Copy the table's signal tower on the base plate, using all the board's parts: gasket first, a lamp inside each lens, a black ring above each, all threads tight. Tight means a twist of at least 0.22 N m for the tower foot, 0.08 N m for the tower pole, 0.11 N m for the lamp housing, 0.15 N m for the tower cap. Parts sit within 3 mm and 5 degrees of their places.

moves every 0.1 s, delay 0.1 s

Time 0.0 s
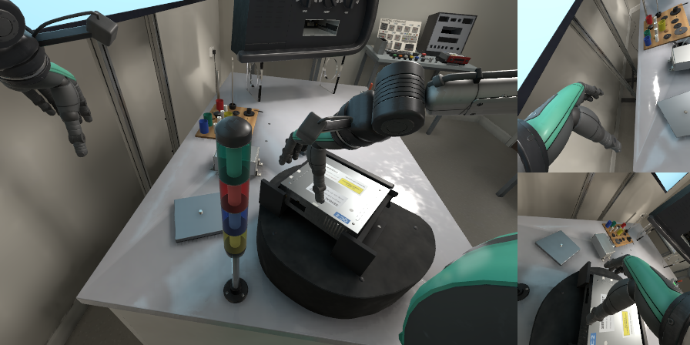C541 R526571333500600501454499589096t515488623i521606624m504606625r487607622l472604602e613503275 L427556338500600500547500412096t515512623i521394624m504394625r487393622l472396602e401544248 E473533

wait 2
R502499503500502501500
R504497508500504502500e503507500
R507495513499507504500e506513501
R510495517499510505500e507518502
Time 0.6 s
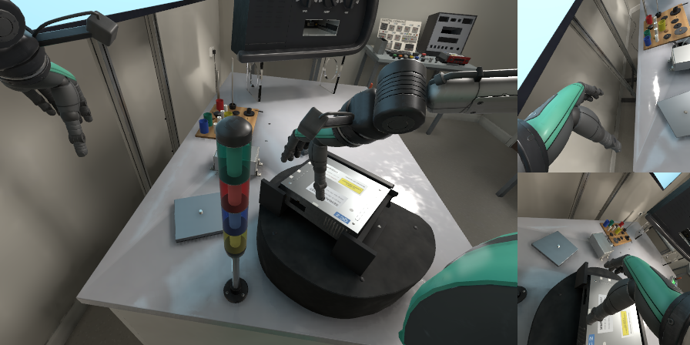C541 R528570336497600500459499591096t515488623i521606624m504606625r487607622l472604602e615506275 L427556338500600500547500412096t515512623i521394624m504394625r487393622l472396602e401544248 E473533

R512495521498513506500e508521503
R514497524497515507500e507526505
R514497527496516508500e506528507
R513500528495517508500e504531511 L500499500
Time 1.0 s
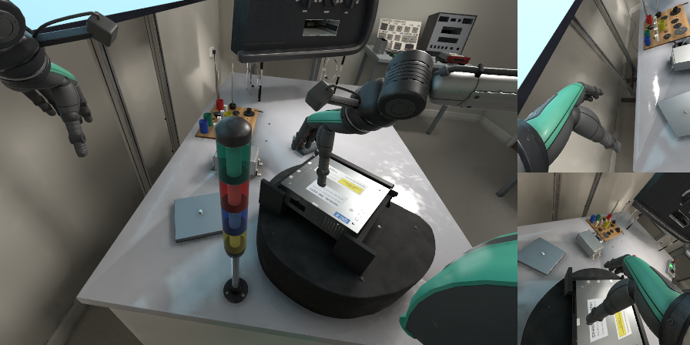C541 R533568345487599498478499598096t515488623i521606624m504606625r487607622l472604602e617515277 L427556338500600500547500412096t515512623i521394624m504394625r487393622l472396602e401544248 E473533

R511503528494517508500e501533515
R507506527493517508500e497533519
R503507527492516507500e493531523
R498509526491515505500
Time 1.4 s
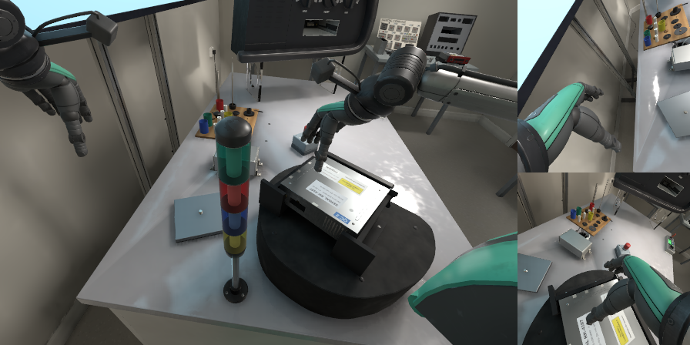C540 R535570356474596492501508600096t515488623i521606624m504606625r487607622l472604602e616528284 L427556338500600500547500412096t515512623i521394624m504394625r487393622l472396602e400544248 E473533

R493510525491514503500
R489508524491514500500e478518533 Le500499500
R486504523492513498500e474510534
R483498523494512495500e470501535
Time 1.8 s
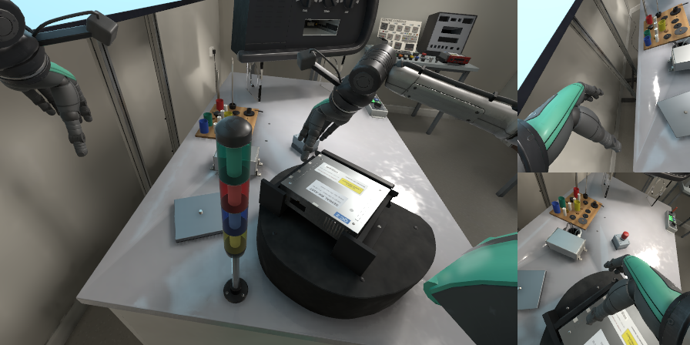C541 R532573366470594485519521596096t515488623i521606624m504606625r487607622l472604602e608536297 L427556338500600500547500412096t515512623i521394624m504394625r487393622l472396602e400544248 E473533

R483496521496511493500e468496533
R485491520498511491500e468490529
R488485519499512490500e469484525
R491480518501512489500e470478521
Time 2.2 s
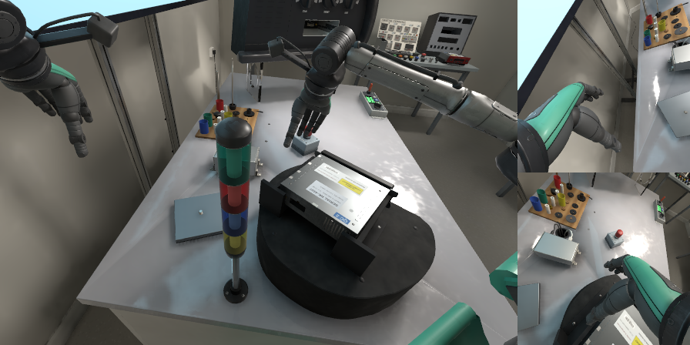C540 R526570374478596485537523590096t515488623i521606624m504606625r487607622l472604602e595533309 L427557338500600500547500412096t515512623i521394624m504394625r487393622l472396602e401544248 E473533

R495476516503511489500e472477517
R498473515505511489500e476476512
R500472512505510490500e477477510
R502472510506510491500e481478506
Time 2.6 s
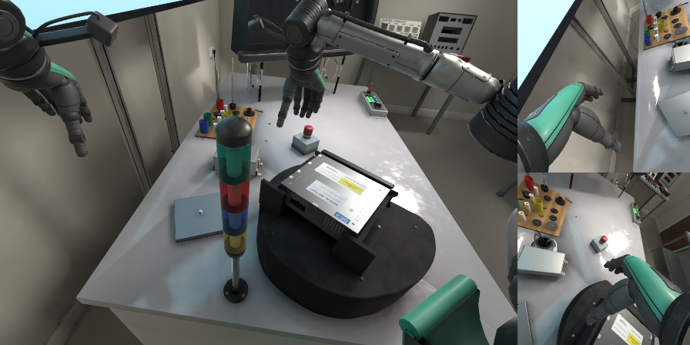C541 R525559381490599492554512584096t515488623i521606624m504606625r487607622l472604602e585523314 L427556337500600500547500412096t515512623i521394624m504394625r487393622l472396602e401544248 E473533

R503475508505509492500e484481503 Le499497498
R503479506505507494500e487483502
R503486504503505495500e491489501
R502490503502503497500
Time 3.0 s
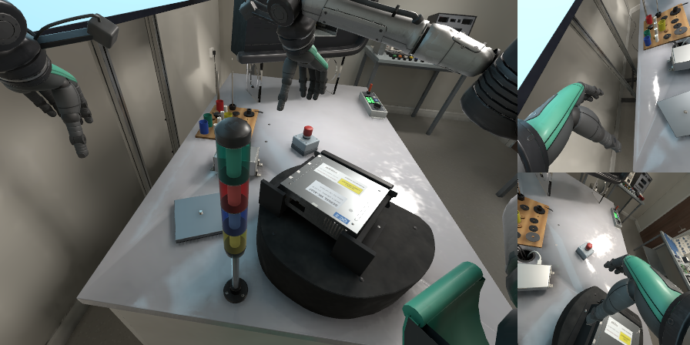C541 R527551384499600499563501578096t515488623i521606624m504606625r487607622l472604602e580516315 L427556337500600500547500412096t515512623i521394624m504394625r487393622l472396602e400544248 E473533

R501494501501501499500
hold
hold
hold
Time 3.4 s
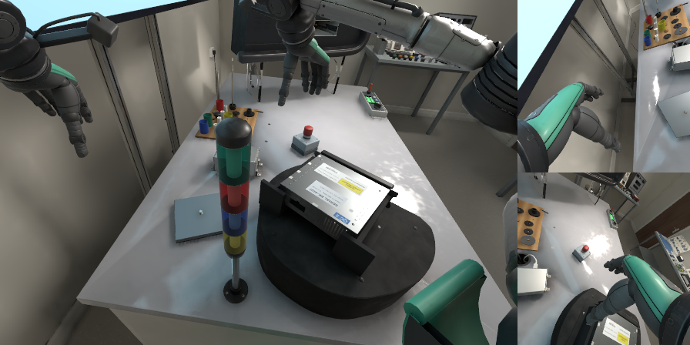C540 R527550384500600500564500577096t515488623i521606624m504606625r487607622l472604602e579516315 L427557338500600500547500412096t515512623i521394624m504394625r487393622l472396602e400544248 E473533

hold
Rt500497499i500504498m500501499
R500500500t500490495i500512494m500508496r500504498l500502499
Rt500482490i500517490m500512493r500512493l499507495
Rt501481487i500521485m500519487r500515490l499513490
Rt500486489m500513490r500515489l499514488
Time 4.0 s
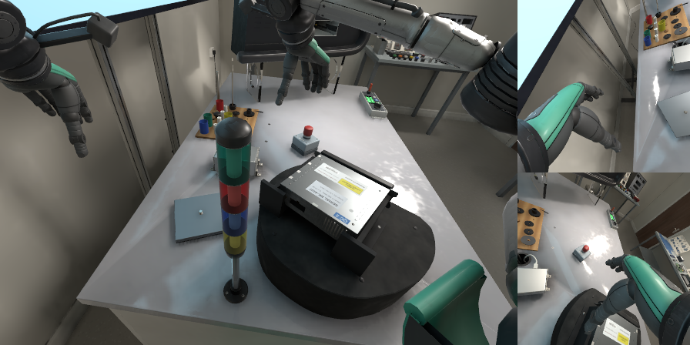C540 R527550384500600500564500577096t515471614i521621617m504619617r487618615l471611598e579516315 L427557338500600500547500412096t515512623i521394624m504394625r487393622l472396602e400544248 E473533

Ri500510491m500511491l498514486
Ri500504495r500509493
Rt497499498i500501498l499505494
R498500499t498500499r500503497
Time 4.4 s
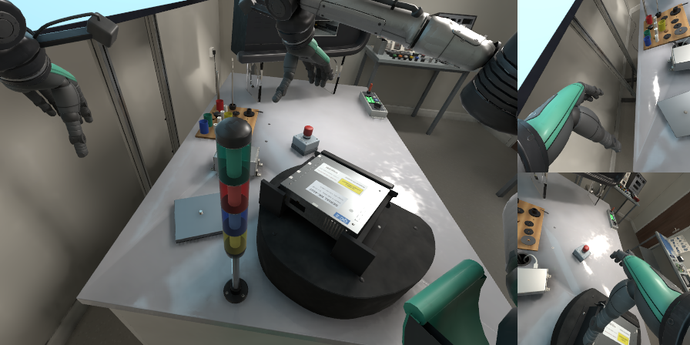C540 R527550384500600500564500577096t514464607i521630607m504630609r487630605l469625584e579516315 L427557338500600500547500412096t515512623i521394624m504394625r487393622l472396602e400544248 E473533

R487501496500496500500t500500499
R473504493500492500500t502500500
R458509488500488500500
R448515483500485500500t501500500e481499506
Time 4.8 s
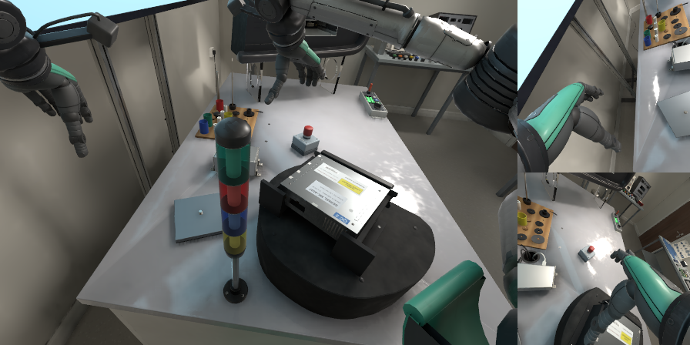C540 R517552382500600500556500583096t515464607i521630607m504630608r487631604l469625583e575516317 L427557338500600500547500412096t515512623i521394624m504394625r487393622l472396602e400544248 E473533

R445521480500483500500e481501506
R446526478500482500500e481505507
R450532477500482501500e481508507
R453536476500482501500e482509506
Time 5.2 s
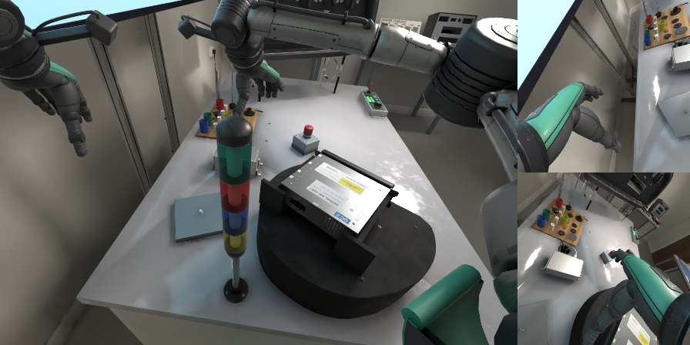C541 R495562373500600500534500594096t515464607i521630607m504630608r487631604l469625583e567517319 L427556338500600500547500412096t515512623i521394624m504394625r487393622l472396602e400544248 E473533

R457542475500483501500
R460544476500483501500
R465549477500483500500
R470551478500482500500e487518504
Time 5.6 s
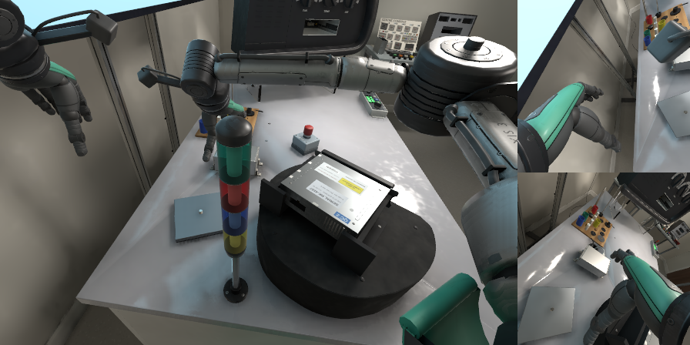C541 R479580363501600500510500600096t515464607i521630607m504630608r487631604l469625583e560523322 L427556337500600500547500412096t515512623i521394624m504394625r487393622l472396602e400544248 E473533

R475555479500482501500e489519503
R479556481500483501500e492520502
R485558483500483501500e494524502
R490557487500484501500e497524501
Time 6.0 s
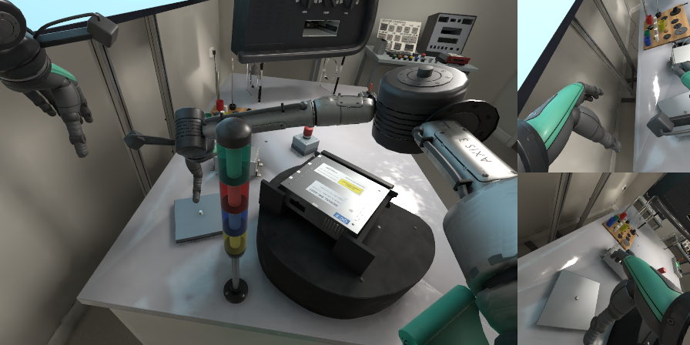C540 R469603356501600500485500599096t515464607i521630607m504630608r487631604l469625583e555532323 L427557338500600500547500412096t515512623i521394624m504394625r487393622l472396602e400544248 E473533

R496548491500487501500e499521500
R500534495500491501500e502514499
R502518498500495501500
R501507499
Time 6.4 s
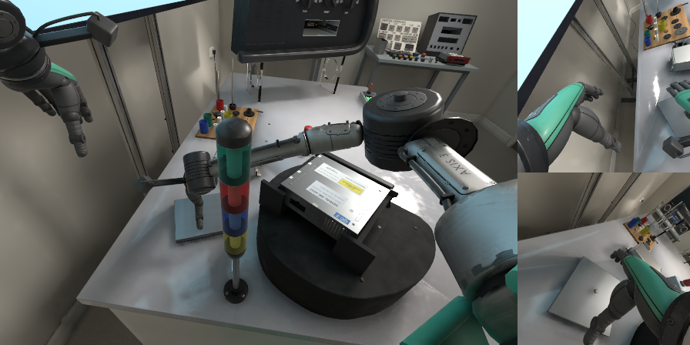C540 R468618353500600500471500596096t515464607i521630607m504630608r487631604l469625583e555538323 L427557338500600500547500412096t515512623i521394624m504394625r487393622l472396602e400544248 E473533

hold
hold
hold
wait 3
R501499501
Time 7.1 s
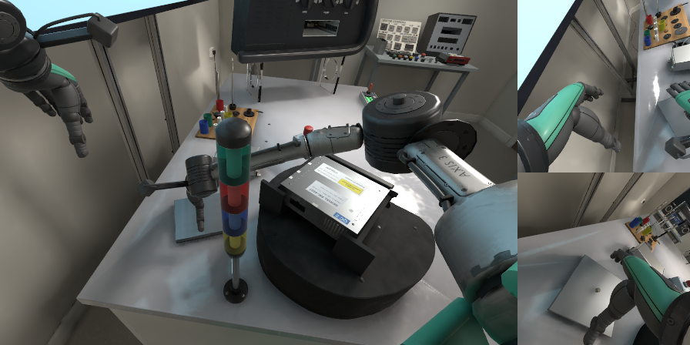C540 R468619353500600500471500596096t515464607i521630607m504630608r487631604l469625583e555539323 L427557338500600500547500412096t515512623i521394624m504394625r487393622l472396602e400544248 E473533

hold
hold
hold
R500512500
R500524501500501500500
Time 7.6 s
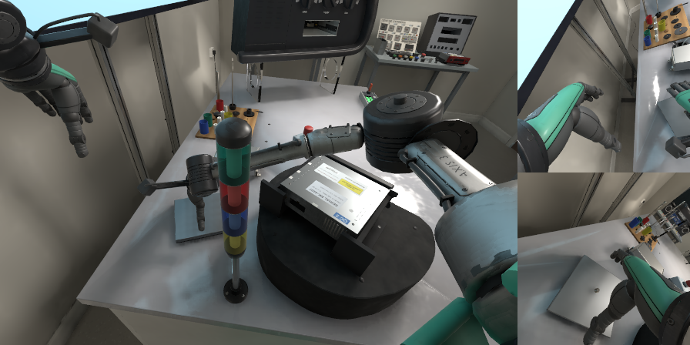C540 R468619353500600500471500596096t515464607i521630607m504630608r487631604l469625583e555539323 L427557338500600500547500412096t515512623i521394624m504394625r487393622l472396602e400544248 E473533

R500526500
R500517500
R500512500
R500510500
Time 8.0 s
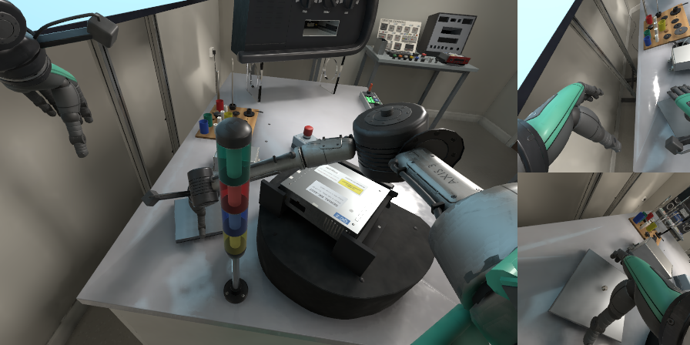C540 R468628353500600500472500596096t515464607i521630607m504630608r487631604l469625583e553544322 L427557338500600500547500412096t515512623i521394624m504394625r487393622l472396602e400544248 E473533

R500507499
hold
hold
Ri500497503m500497503r500497502l501497503
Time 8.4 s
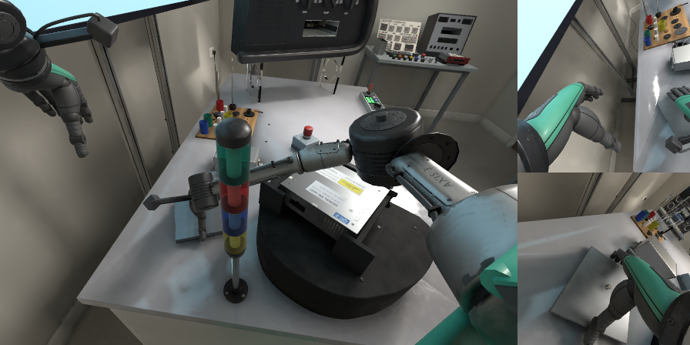C540 R468630353500600499472501596096t515464606i521630607m504630608r487631604l469625583e553545322 L427557338500600500547500412096t515512623i521394624m504394625r487393622l472396602e400544248 E473533

Rt500503502i500498501m500498500r500494505l502495506
Rt500505503i500497501m500498500
Rt500506504i500498501m500499500r500496504l501497504
hold
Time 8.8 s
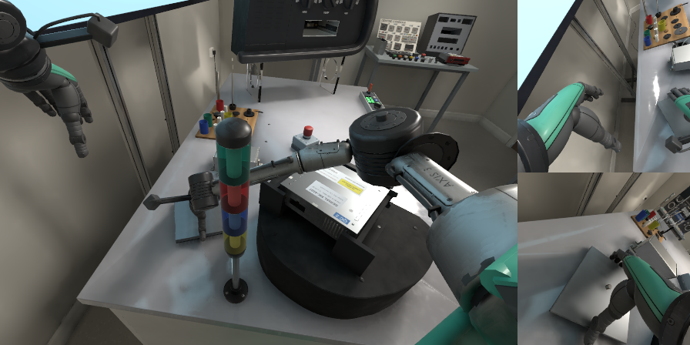C540 R468630353500600499471501596096t515465607i521626609m504628609r487625610l471621589e553545322 L427557338500600500547500412096t515512623i521394624m504394625r487393622l472396602e400544248 E473533

Rt500505504
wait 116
R501501502t501503502r500501499l500501499
R501498502t501501501i500502499m500501500r500504497l499503497
R501485500t500499499i500503498m500503499r500506495l498505495e504490502
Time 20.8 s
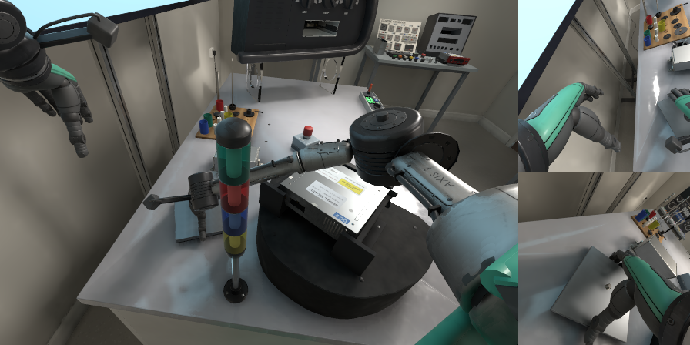C540 R468629353500600499471501596096t515466608i521626610m504628610r487625609l471621589e553545322 L427557338500600500547500412096t515512623i521394624m504394625r487393622l472396602e400544248 E473533

R502471499t500498498i500503497m500503498r500506495l498505494e508483502
R503466496i500502498l499503496e511482501
R504470494e511485500
R504483495
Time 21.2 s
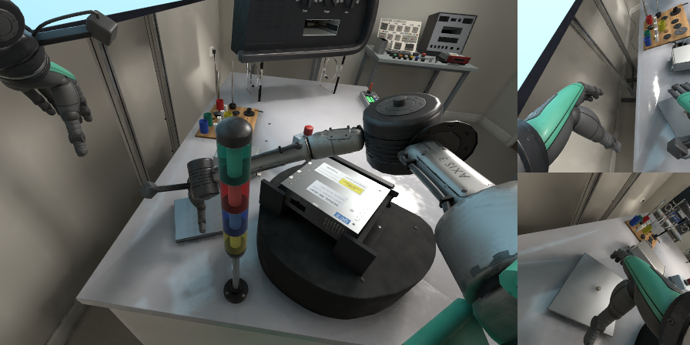C540 R469617352499600500472500596096t515464606i521629607m504631608r487631605l469625584e557538323 L427556338500600500547500412096t515512623i521394624m504394625r487393622l472396602e400544248 E473533

hold
hold
hold
hold
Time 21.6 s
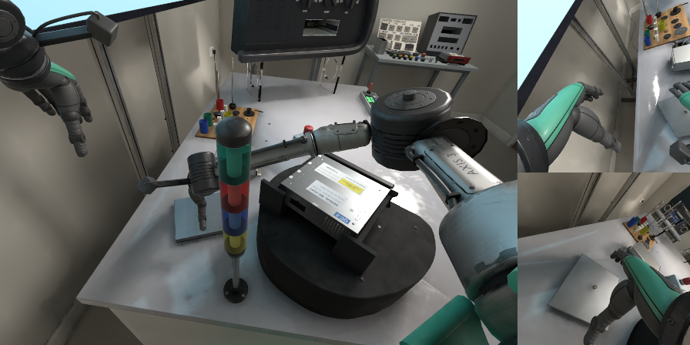C541 R470616351499600500472500596096t515464606i521629607m504631608r487631605l469625583e558537323 L427556338500600500547500412096t515512623i521394624m504394625r487393622l472396602e400544248 E473533

hold
Rt500500501i500499501m500498501
Rt500505505i498494506m500484506r500491505l500499502
Rt501512511i496486512m500442502r500454510l502480517
Rt501519514i495481514m501423478r501420488l506438518
Rt499518511i496482510m502439462r502427464l509420488
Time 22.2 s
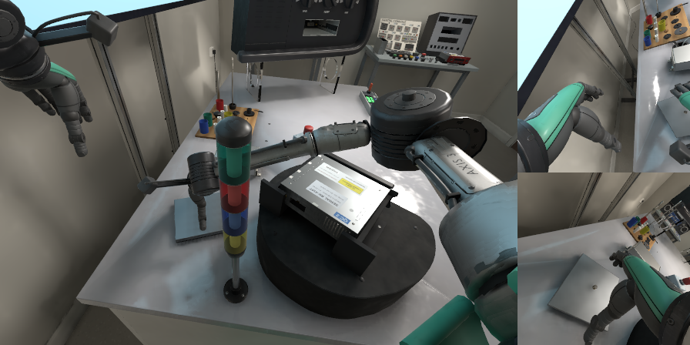C541 R470616351500600500472500596096t516472614i518620616m504588614r487598615l471611596e557537323 L427556338500600500547500412096t515512623i521394624m504394625r487393622l472396602e400544248 E473533

Rt500512506r503461457l507442459
Rt499506502i499495502l504478464
Rt500502501m501498494
hold
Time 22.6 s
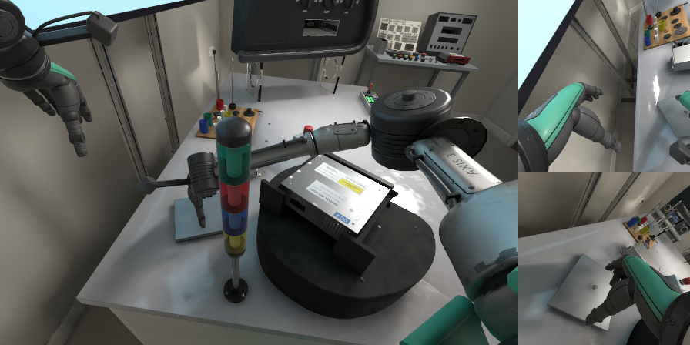C541 R470616351500600500472500596071t515488623i515603624m506544577r490540570l479539565e557537323 L427556338500600500547500412096t515512623i521394624m504394625r487393622l472396602e400544248 E473533

Rr500500498l500500498
Rr500500498
Rt500510502i500495502r500500497l500500496
Rt500516502i500489502
Rt500515501i500489501
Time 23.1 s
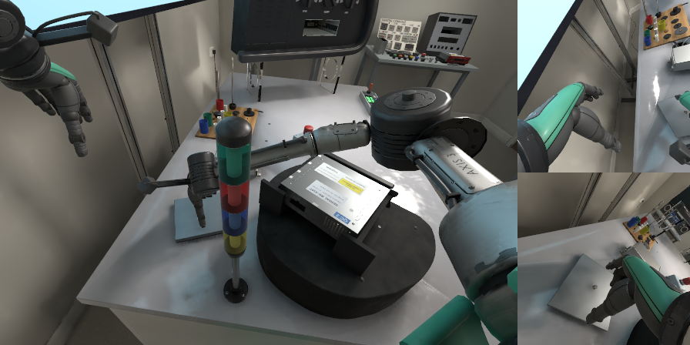C541 R470616351500600500472500596064t515493624i515602625m506544574r490540567l479539561e557537323 L427556338500600500547500412096t515512623i521394624m504394625r487393622l472396602e400544248 E473533

Rt500510500i500488500
Rt500507499i500490499
Ri500496500
Rt500501500i500499500
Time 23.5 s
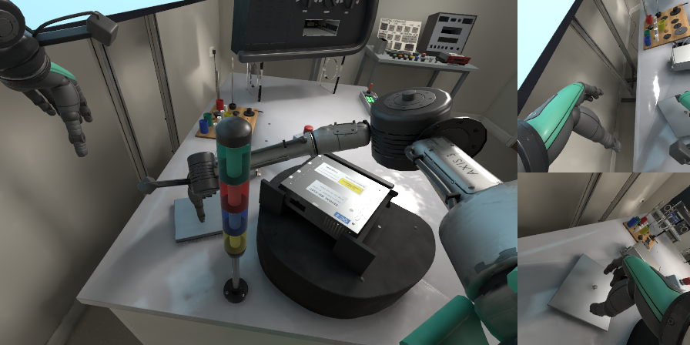C541 R470616351500600500472500596042t515508624i515586625m506544574r490540566l479539560e557537323 L427556338500600500547500412096t515512623i521394624m504394625r487393622l472396602e400544248 E473533

Rt500507500i500493500m500500499r500500499l500500499
Rt500502500i500498500m499500500r501500500l501500500
Rt500507500i500494500m500500501
Rt500510500i500491500m500500501
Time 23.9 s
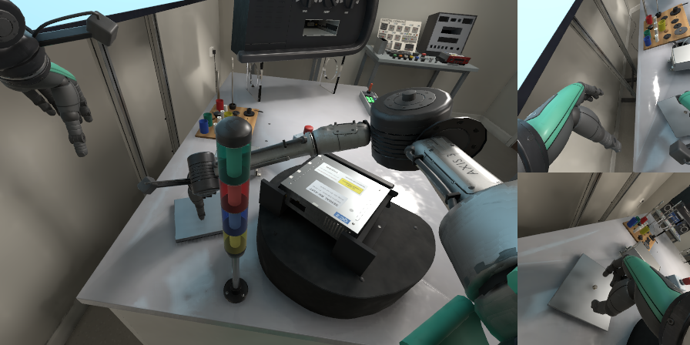C541 R470616351500600500472500596035t515513624i515582625m506544574r491540566l479539559e557537323 L427556338500600500547500412096t515512623i521394624m504394625r487393622l472396602e400544248 E473533

Rt500510500i500488500r499500500
Rt500509500i500488500
Rt501506499i501492499m500500499
Rt502522494i503478493m500500497r500500497l500500498
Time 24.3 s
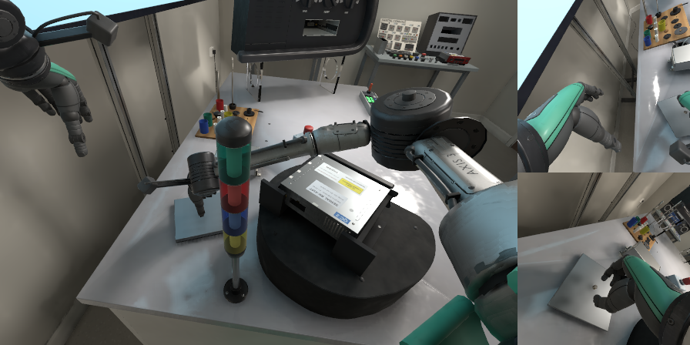C541 R470616351500600500472500596016t515524624i515568625m506544574r490540566l479539560e557537323 L427556338500600500547500412096t515512623i521394624m504394625r487393622l472396602e400544248 E473533

Rt500501500i500498500m500500499r500501500l500501500
Rt500501500i500499500
Rt500512496i501489496m500500499r500501499l500500499
Rt500501500i500499500m500500501r500499500l500499500
